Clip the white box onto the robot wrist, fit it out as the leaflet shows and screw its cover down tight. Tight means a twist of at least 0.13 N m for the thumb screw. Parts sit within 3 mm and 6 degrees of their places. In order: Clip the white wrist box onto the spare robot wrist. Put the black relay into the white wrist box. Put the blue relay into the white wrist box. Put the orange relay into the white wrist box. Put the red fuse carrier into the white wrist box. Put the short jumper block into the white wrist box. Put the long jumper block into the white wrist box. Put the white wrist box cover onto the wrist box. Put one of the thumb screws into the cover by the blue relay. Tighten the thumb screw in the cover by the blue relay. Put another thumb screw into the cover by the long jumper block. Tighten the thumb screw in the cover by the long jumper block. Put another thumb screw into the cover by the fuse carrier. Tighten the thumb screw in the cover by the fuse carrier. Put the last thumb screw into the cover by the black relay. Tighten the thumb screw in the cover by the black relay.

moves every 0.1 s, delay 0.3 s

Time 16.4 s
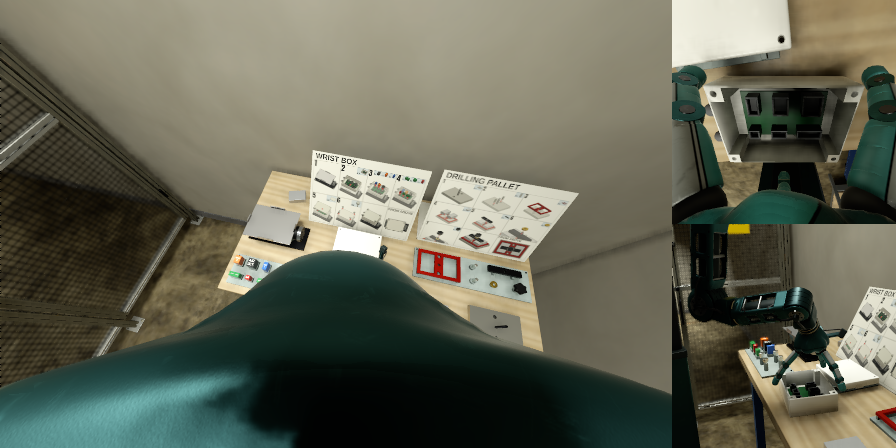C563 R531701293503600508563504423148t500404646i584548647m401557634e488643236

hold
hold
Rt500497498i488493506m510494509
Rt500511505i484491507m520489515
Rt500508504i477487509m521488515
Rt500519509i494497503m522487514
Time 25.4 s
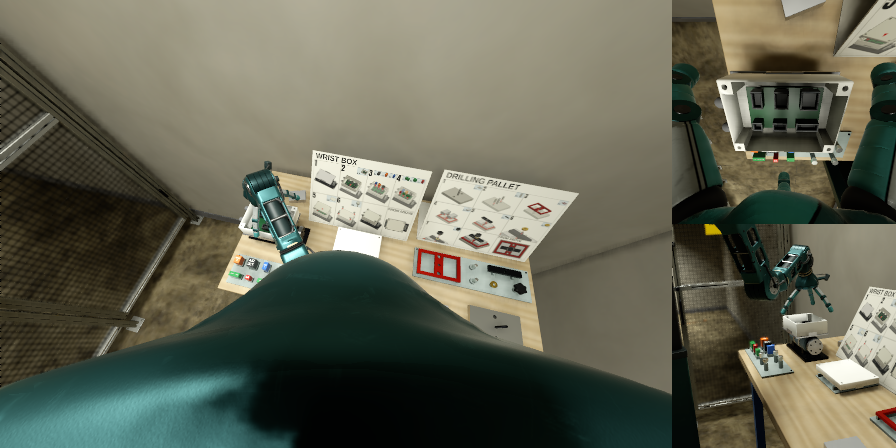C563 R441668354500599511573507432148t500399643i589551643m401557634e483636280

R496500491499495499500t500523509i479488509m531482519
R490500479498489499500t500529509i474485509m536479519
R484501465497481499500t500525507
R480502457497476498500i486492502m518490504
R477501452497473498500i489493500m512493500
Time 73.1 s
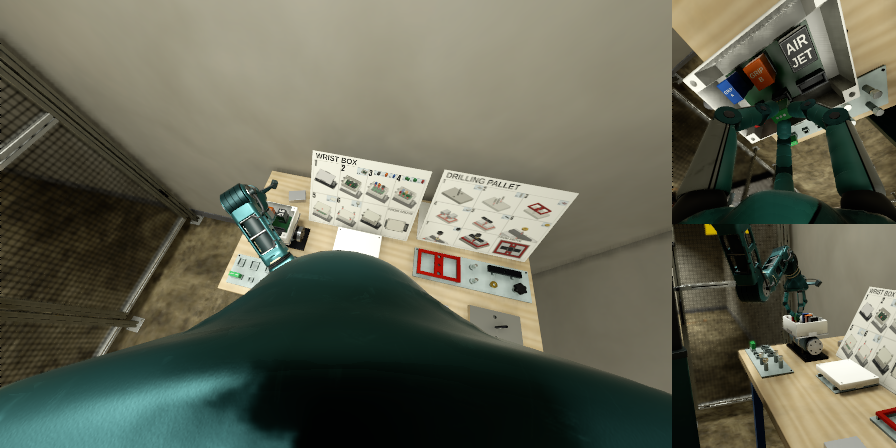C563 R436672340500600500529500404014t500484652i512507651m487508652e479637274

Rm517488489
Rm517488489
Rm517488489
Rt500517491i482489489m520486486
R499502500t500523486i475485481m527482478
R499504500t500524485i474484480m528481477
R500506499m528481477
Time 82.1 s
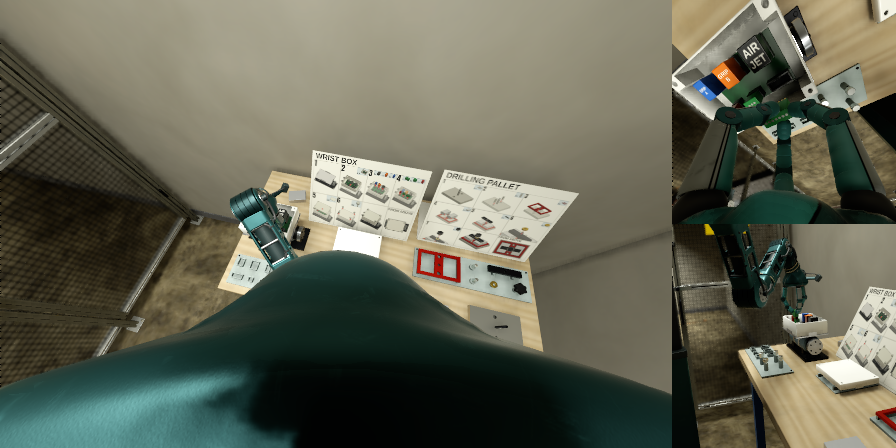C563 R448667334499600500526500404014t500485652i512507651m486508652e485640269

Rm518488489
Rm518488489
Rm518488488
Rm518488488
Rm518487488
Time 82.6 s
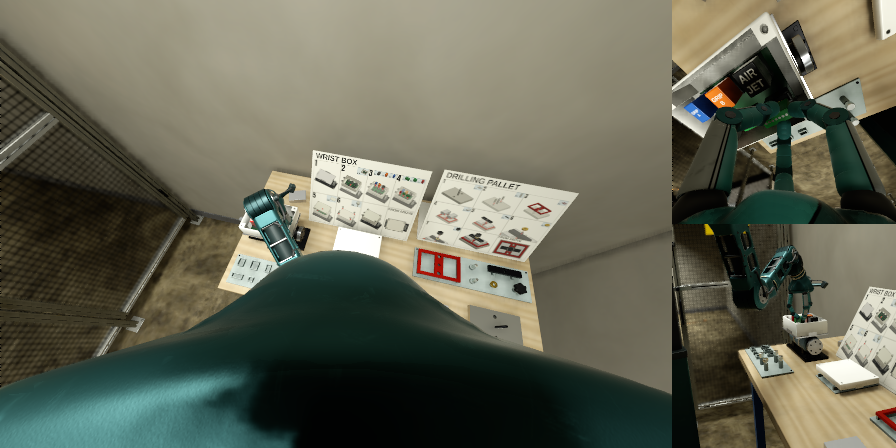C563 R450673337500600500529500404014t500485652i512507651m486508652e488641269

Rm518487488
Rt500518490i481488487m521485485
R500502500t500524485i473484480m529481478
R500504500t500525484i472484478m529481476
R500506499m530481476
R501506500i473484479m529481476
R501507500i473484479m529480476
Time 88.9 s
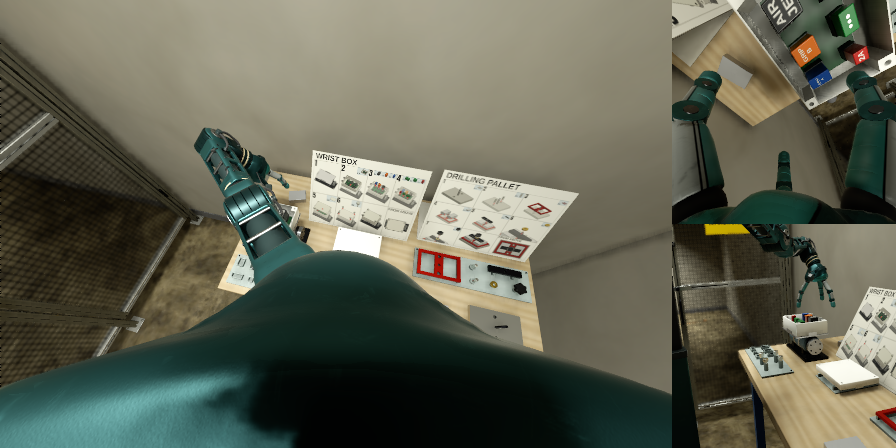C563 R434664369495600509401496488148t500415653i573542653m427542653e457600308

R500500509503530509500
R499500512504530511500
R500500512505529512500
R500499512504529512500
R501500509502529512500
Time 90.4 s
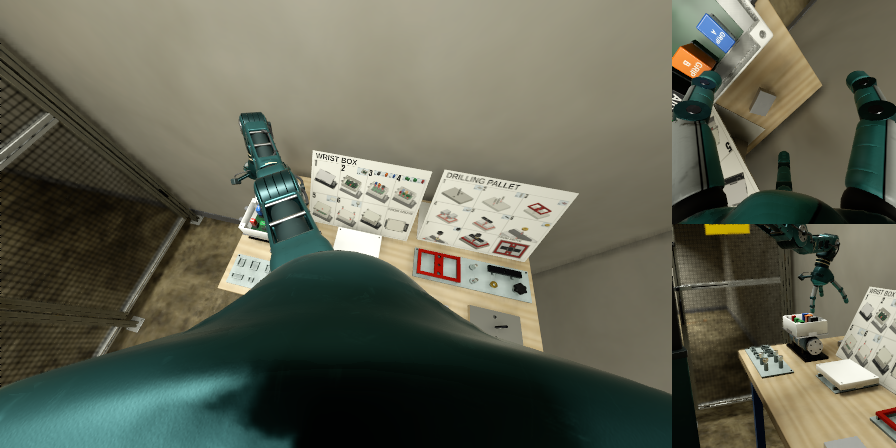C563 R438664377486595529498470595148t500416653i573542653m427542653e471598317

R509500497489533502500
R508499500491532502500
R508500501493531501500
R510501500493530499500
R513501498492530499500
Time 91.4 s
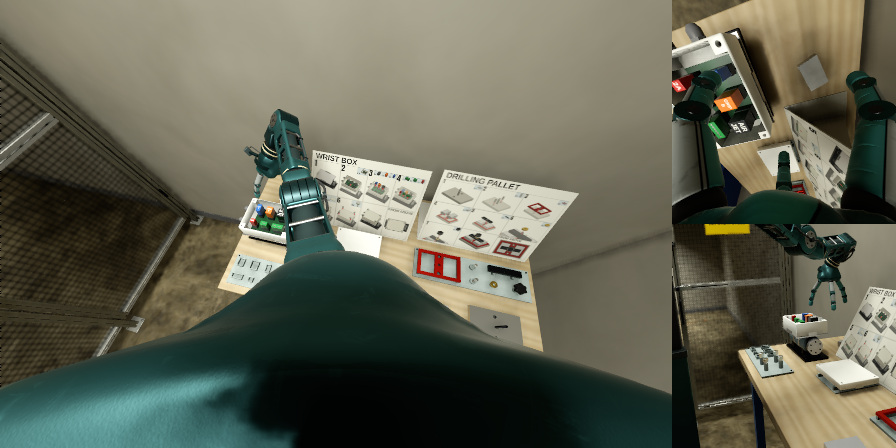C563 R450665373499600502588500548148t500416653i573542653m427542653e483605316

R552506474500520499500
R550511475500521499500
R549517476500522500500
R547522477499522500500
R541521480499520499500
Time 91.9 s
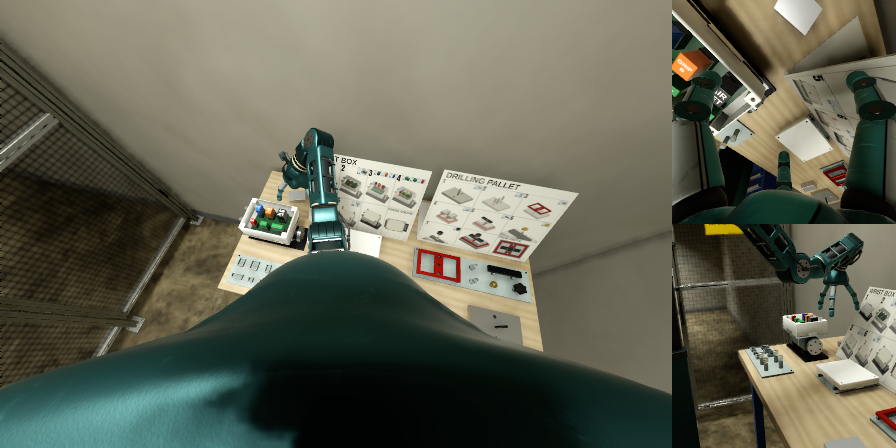C563 R473667362500600500599500512148t500416653i573542653m427542653e496626300

R524513488
R508504496500504499500
R499500501
hold
R504504498500502500500
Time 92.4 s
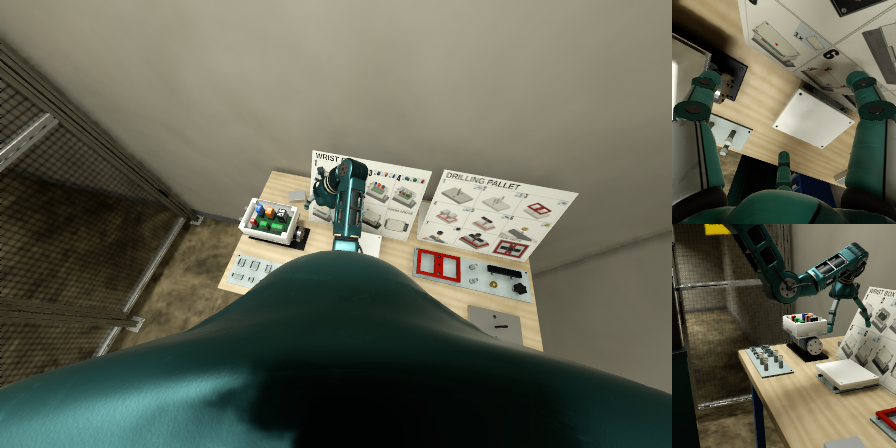C563 R494676351500600500598500478148t500416653i573542653m427542653e505636285

R521514490500510500500
R537524482500519500500
R544529478500523500500
R544529478501523500500
R541529480502521499500
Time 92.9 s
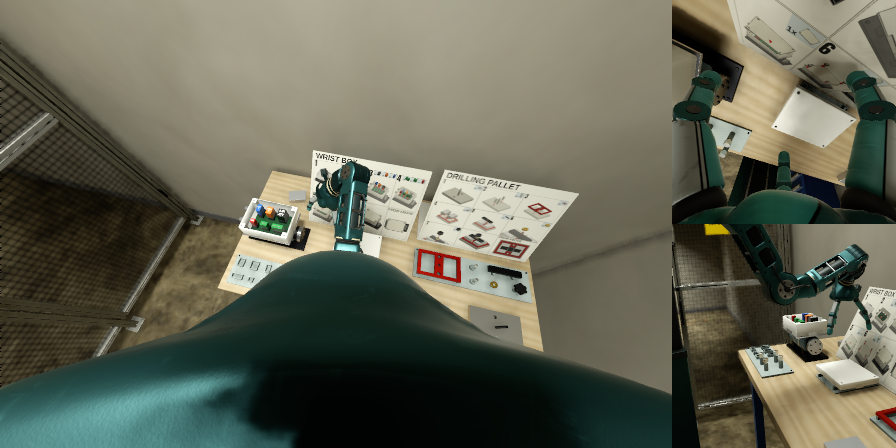C563 R498678350500600500596500472148t500416653i573542653m427542653e506637282

R535527482503519499500
R525523487505514498500
R515517492507509498500
R506508496
R501502498502501499500
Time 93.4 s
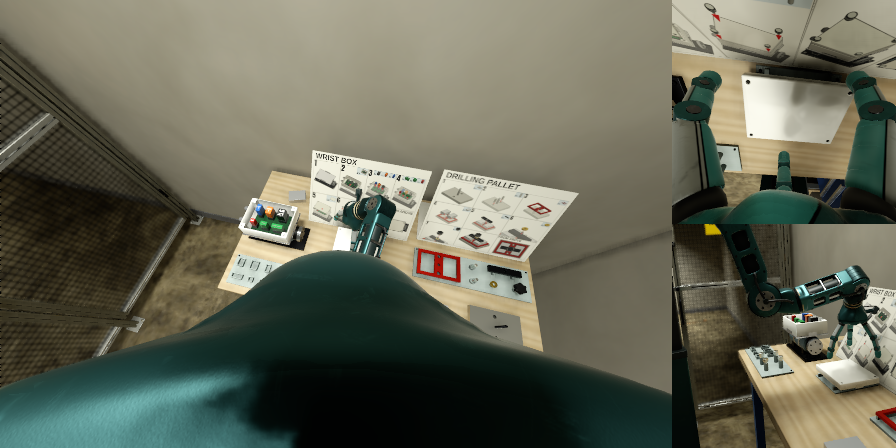C563 R519693340500600502578501438148t500416653i573542653m427542653e509642267

hold
hold
R500500501
Rt500496498i503502498m497502498
Rt500488494i511506494m485509491
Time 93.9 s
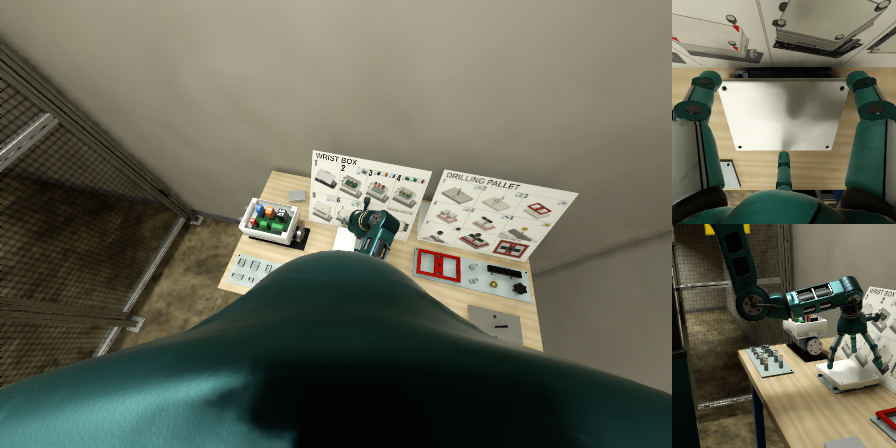C563 R523697338502600508573504432148t500416653i573542653m427542653e508644261

Rm479512486
Rm480512485
Rm486508488
hold
hold
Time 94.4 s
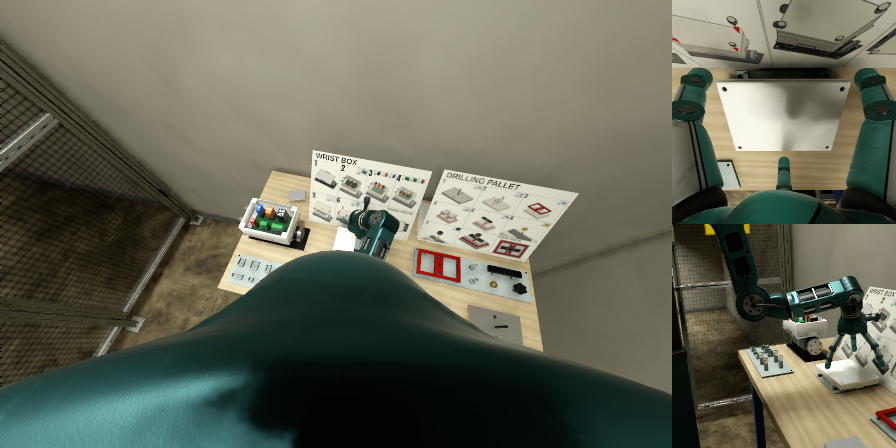C563 R523697338502600508573504432148t500406648i581547648m415549646e508644261

hold
hold
hold
R500508499
R499516498
R499522498
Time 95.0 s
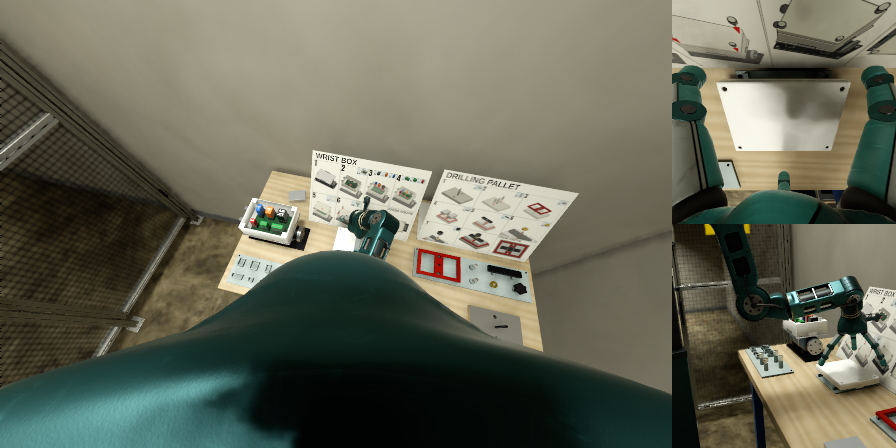C563 R523697338502600508573504432148t500404647i583548647m401557634e508644261

R500523499
R500521500
R500516500
R500509500
hold
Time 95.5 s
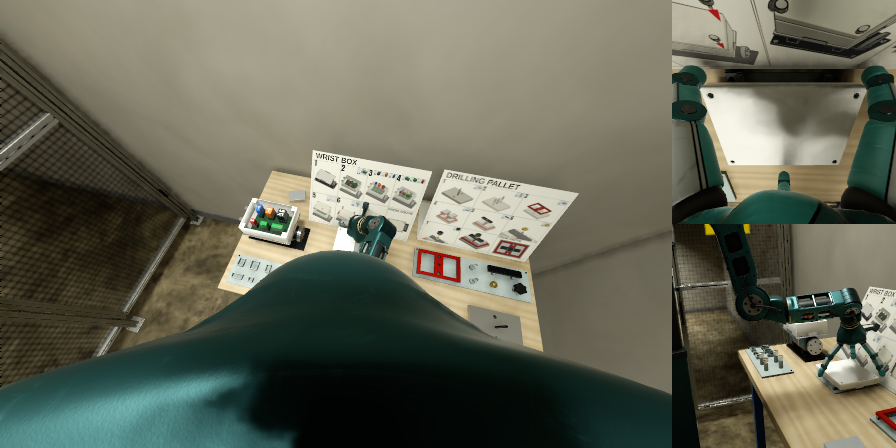C563 R523706337502600508573504432148t500404647i583548647m401557634e508644260

hold
hold
Rt500499499i488493506m510494509
Rt500512505i484491507m520489515
Rt500509504i476486509m521488515
Rt500520509i476486507m522487513
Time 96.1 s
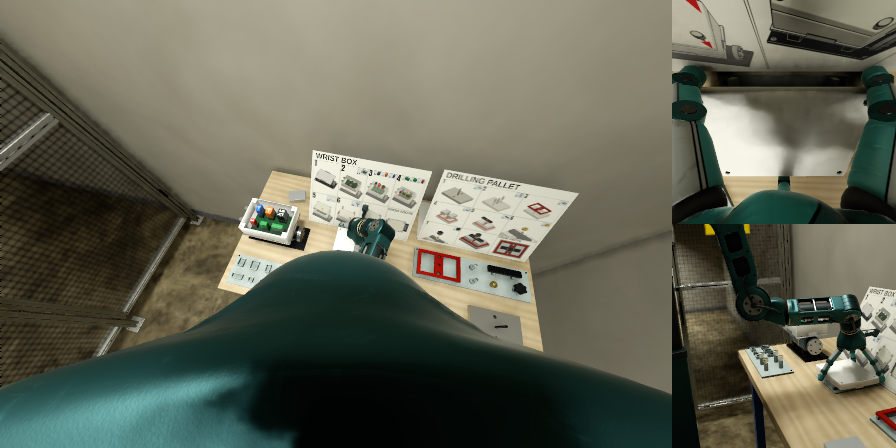C563 R523709337502600508573504432148t500404647i583548647m401557634e508644261

Rt500525509i476486506m522487513
Rt500524509i476486506m523487513
Rt500519506i476486505
Rt500513504i476486504m525486514
R499503498t500511503i476486503m526486515
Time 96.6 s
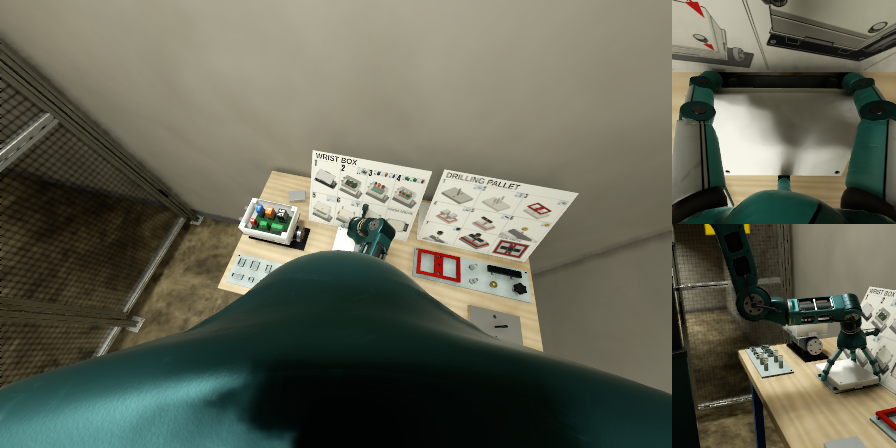C563 R523709338502600509573504432148t500418654i568539653m408553640e508644261

hold
hold
R499493498498500500500
R498483499497501501500
R494472501495502501500
R489465503493503502500
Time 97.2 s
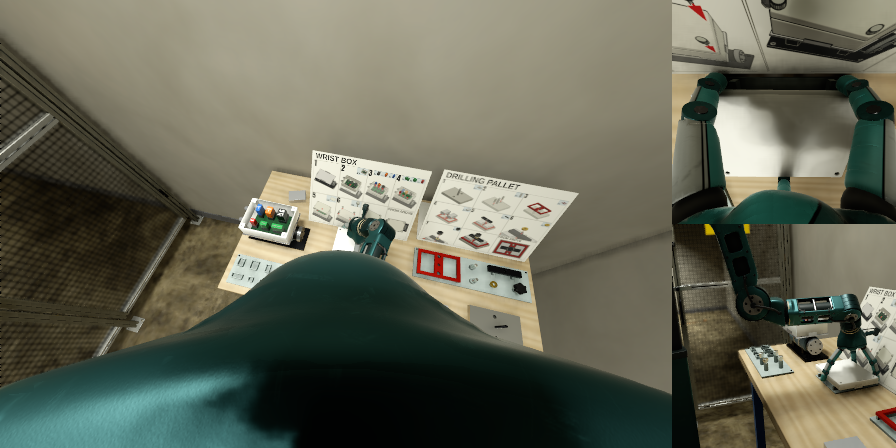C563 R523709338502600510573505432148t500420655i564537654m407554639e508644261

R480459505494503501500
R471457507496502501500
R464457507
R461459507
R460460507
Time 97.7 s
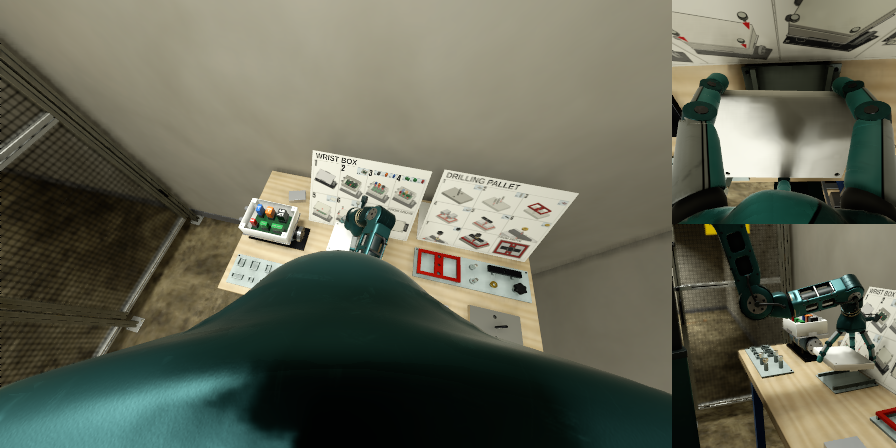C563 R518694338500600502570501429148t500422655i561535655m406554638e508643263

R459461508
R456466509500498500500
R452475510
R448485511500497501500
R445493511
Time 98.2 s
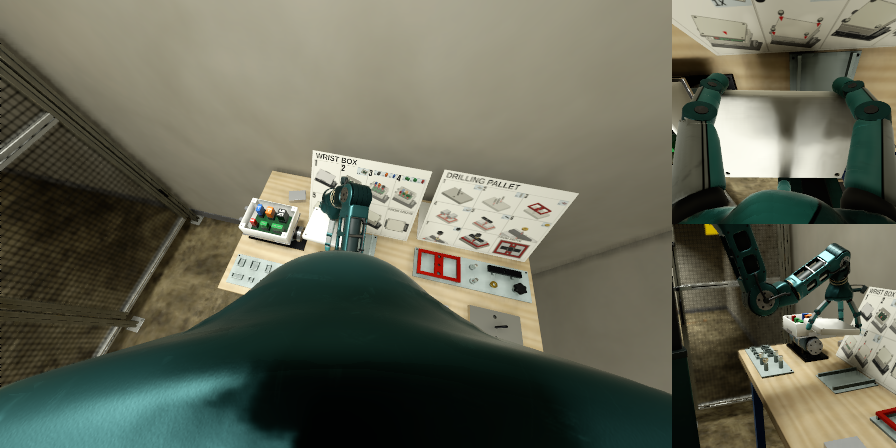C563 R499673342500600500570500429148t500422656i561535655m406554638e504642269

R444497511500498501500
R444499510
R444499511500498500500
R445500511
R450501510502499500500
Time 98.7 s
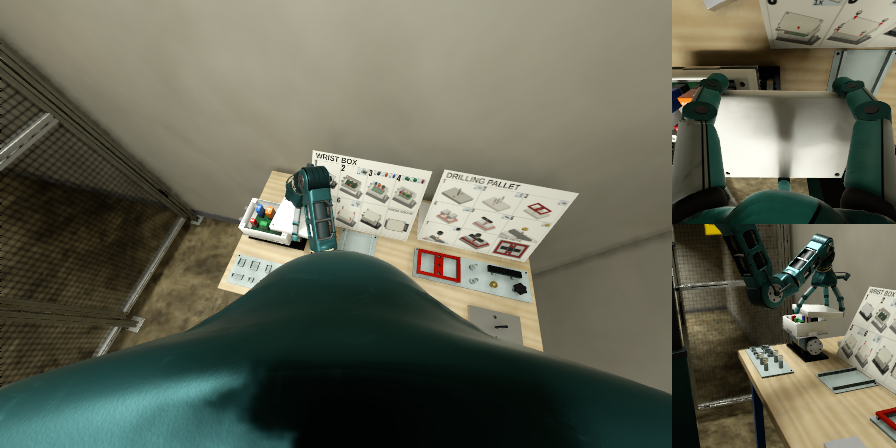C563 R472666347500600500573500431148t500422656i561535655m406554638e495639277

R458504507504500500500
R471507504507501500500
R483509502508501499500
R493507500506501499500
hold
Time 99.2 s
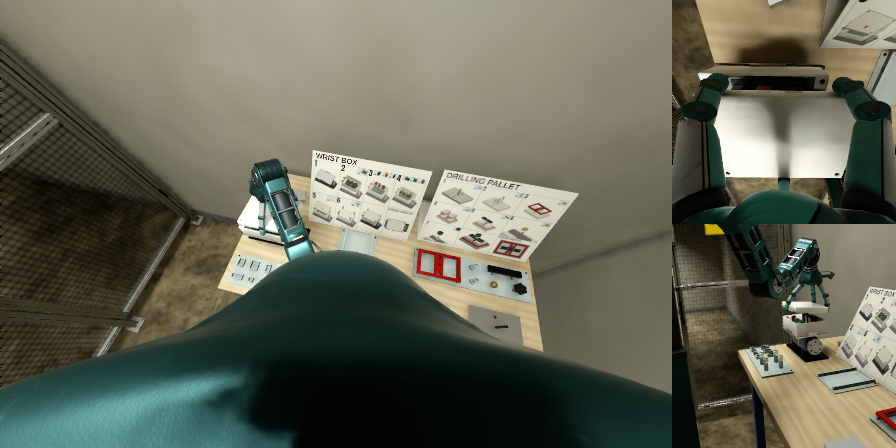C563 R445667352501600502574500433148t500422656i561535655m406554638e484634283

R501499500501500501500
hold
hold
R500500500
hold
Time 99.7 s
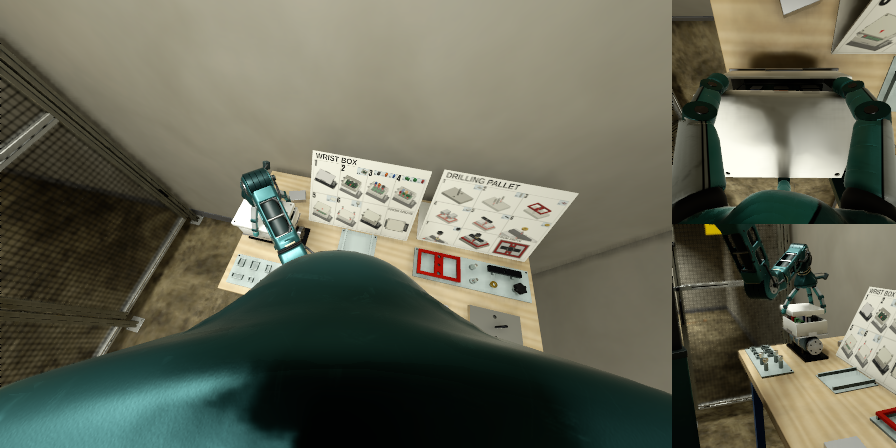C563 R440669353502599510573505432148t500422656i561535655m406554638e482635281

hold
R501504503
R502508505500499500500
R502510506
R501509506501499501500
R501507504
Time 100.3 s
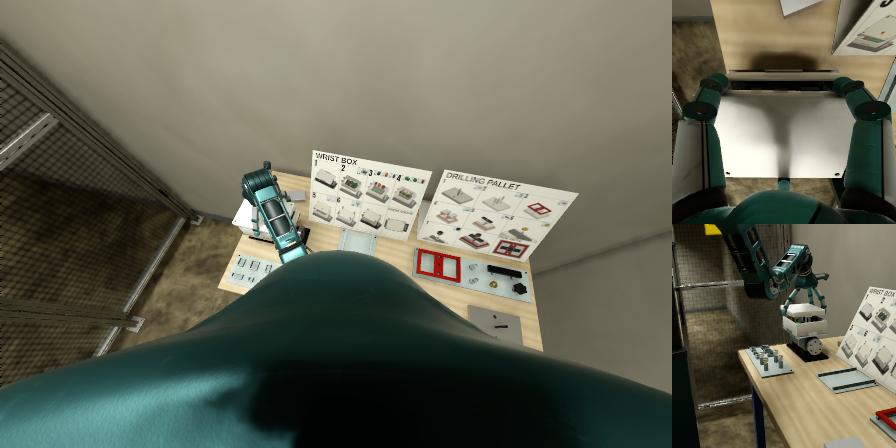C563 R441670353502599510573505432148t500422656i561535655m406554638e482636281

R501505501
R500504500
R500505499
R500506499
R500507500
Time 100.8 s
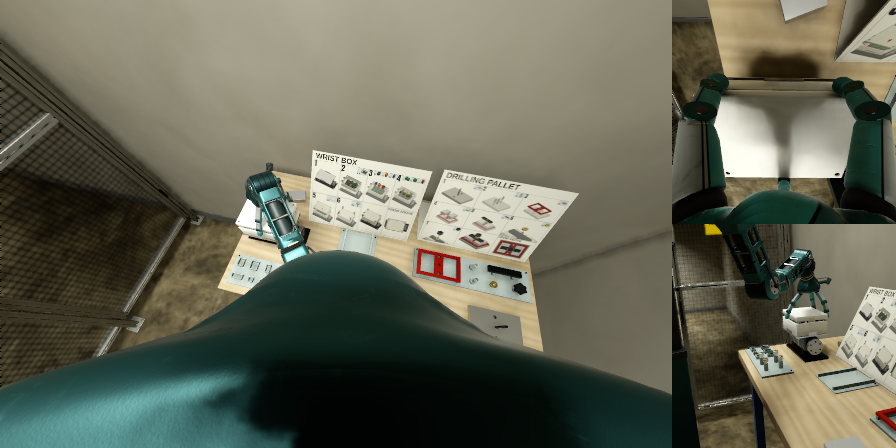C563 R441674355501599511574507433148t500422656i561535655m406554638e483636281

R500504501
hold
R500502501
R500500501
hold
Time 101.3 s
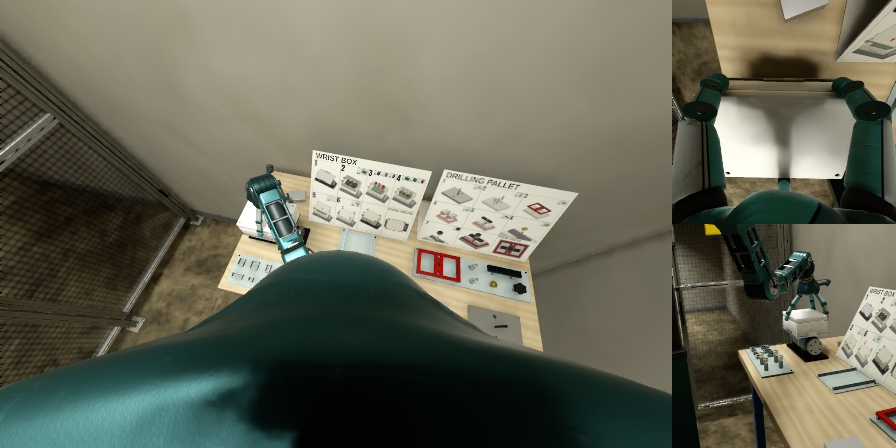C563 R441676355501599511574507433148t500422656i560535655m405555637e483636281

R500500501
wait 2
Rt500484493i508505499m496502497
Rt500470484i518510494m495503496
Rt500470481i523513490m495503495
Rt500482488i523513488m497502497
Rt500502502i512507494m499500500
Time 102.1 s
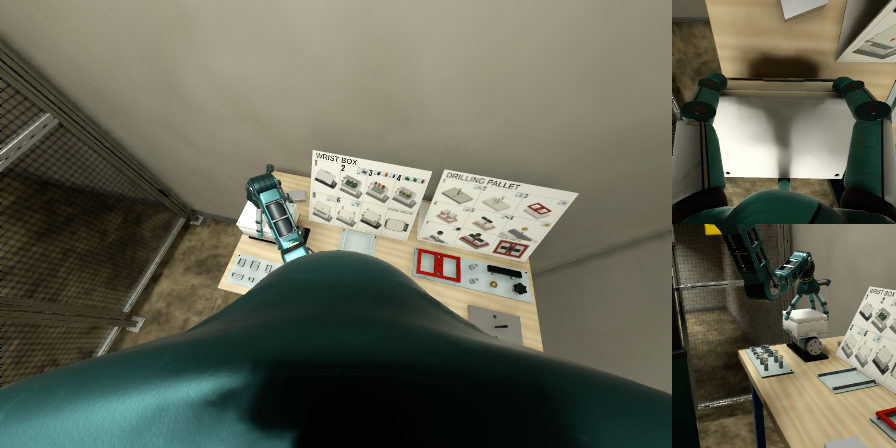C563 R441676355501599511574506433148t500416653i563536655m403556636e483636280

Rt500510508i504503499m500500501
Rt500511507i502501500
Rt500506503i501500500m503498502
hold
hold
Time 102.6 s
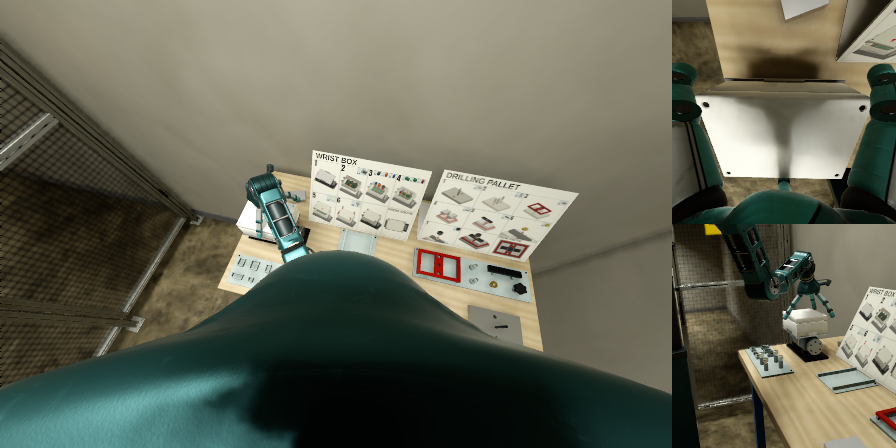C563 R441676355501599511574507433148t500399644i587550645m400558633e483636280

R500493499m506497504
R500484498
R499469498m503498502
R499460499t500498499m497502498
R500470499t500497498i500500499m495503496
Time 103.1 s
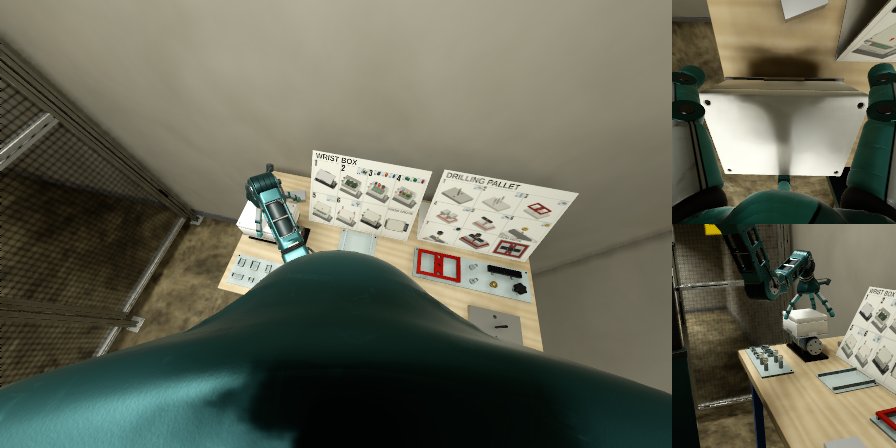C563 R441674355501599511574507433148t500403646i588551645m405555637e483636280

Rt500496498m495503496
R500500500499500499500t500497498i501500499
R500500501
hold
R501500498500499500500t500518509i483490509m524486517
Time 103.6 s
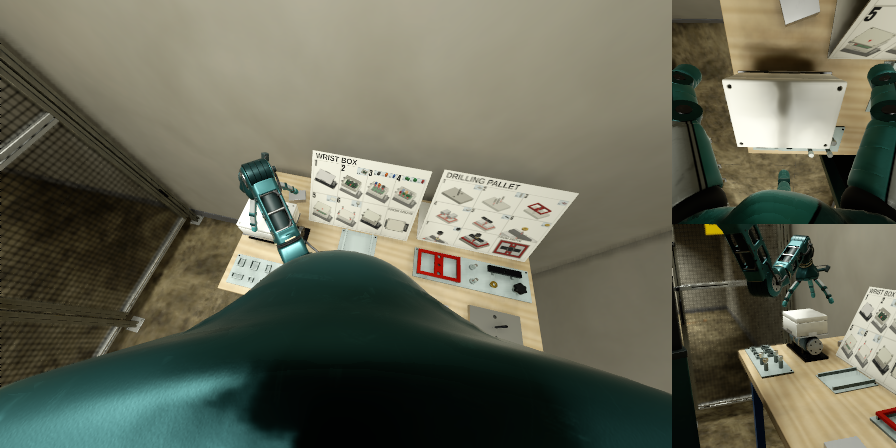C563 R441662354501599511574507433148t500400644i587550644m403556635e482634283

R504500490500496500500t500525509i478487509m532481518
R508501479499493499500t500526507i477487507m532481515
R512501466497488499500i486492502m519489505
R516501457497484499500i489494500m512493501
R519502451497482499500i490494500m510494500
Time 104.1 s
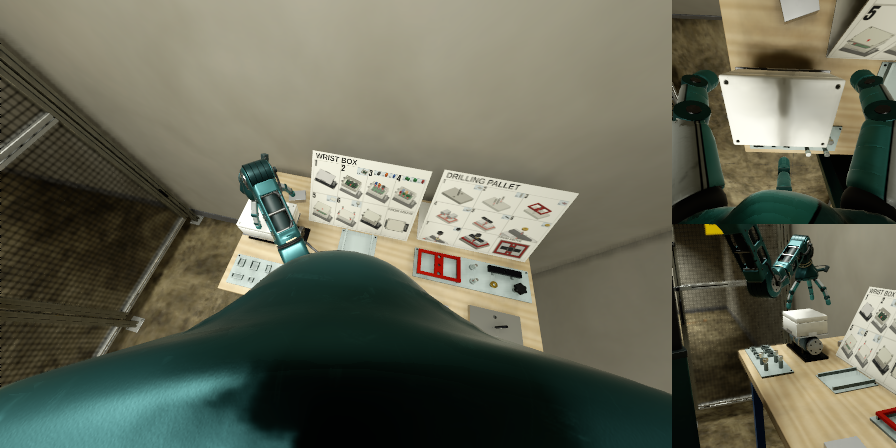C563 R442662352501599511576506436148t500418652i571541652m425543650e482634283

R519502448496481499500t500502500i489494500m510494500
R519502447495480499500t500503500i489494500m510494500
R519502448495480499500t500506500i489494500m510494500
R520504448496480499500t500509500i489494500m510494500
R519508449496480500500t500511500i489494500m510494500
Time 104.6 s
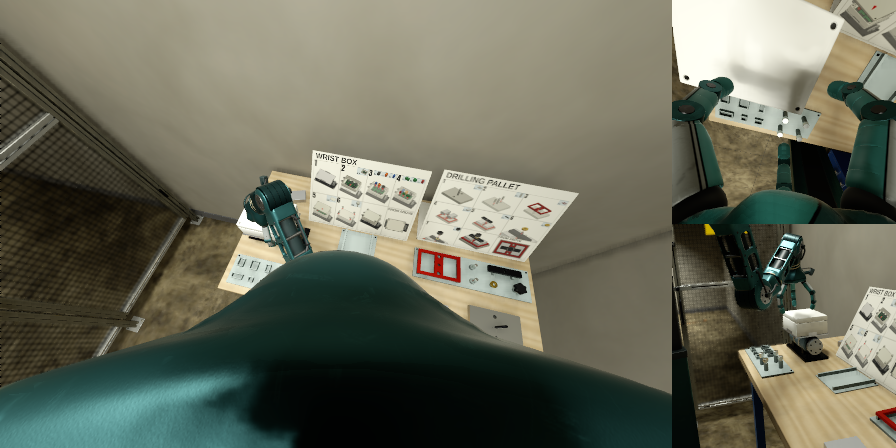C563 R450662329500600506592502460114t500429653i553531652m446531652e490641270

R518517451496479500500t500511500i489494500m510494500
R516527455497479500500t500510500i490494500m510494500
R514536461498479500500t500509500i490494500m510494500
R512541466499479500500t500509500i490494500m510494500
R510544472499480500500t500512500i490494500m511494500
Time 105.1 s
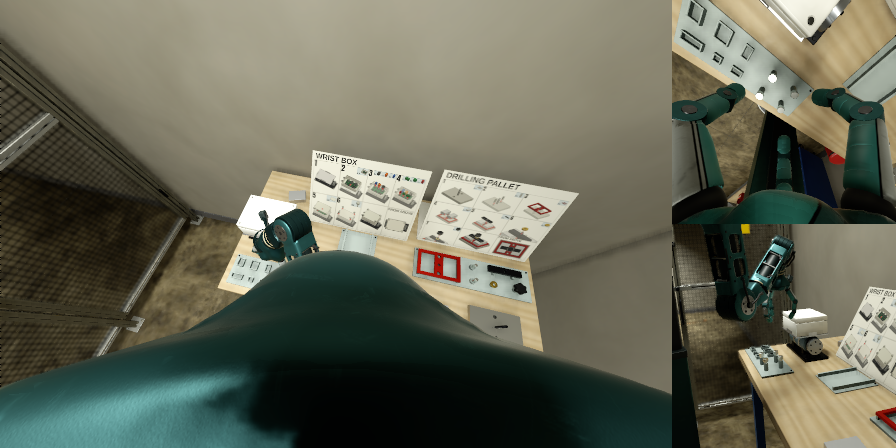C563 R460668303500600501600500496081t500443653i538522652m460523653e499645252

R508542478500482500500t500512500i491495500m511494500
R505535486500487500500t500512500i496497500m505497500
R503525494500491500500t500512500i496498500m505497500
R501513498t500513500
R500504500t500504499i495497498m506497498
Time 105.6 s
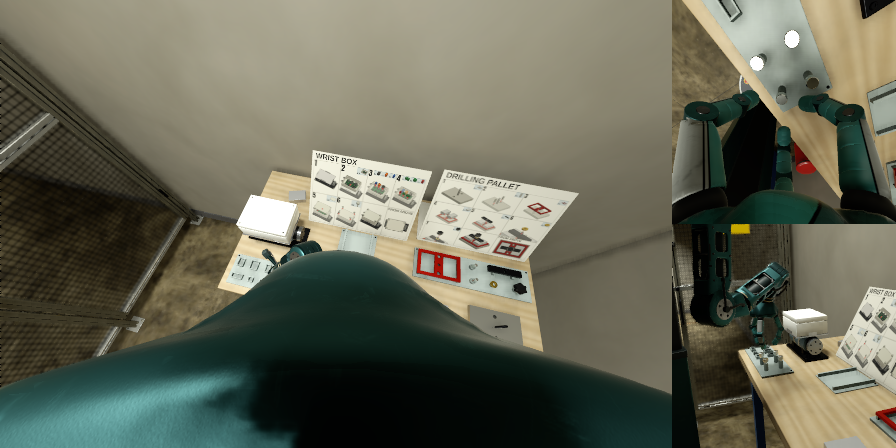C563 R466688288500600500595500530047t500460653i524514653m476514653e506644234

Rt500514494i480489490m520488490
Rt500504500i501500500m499500500
Rt500511497i490494496m510494496
Rt500497503i510506505m490506505
hold
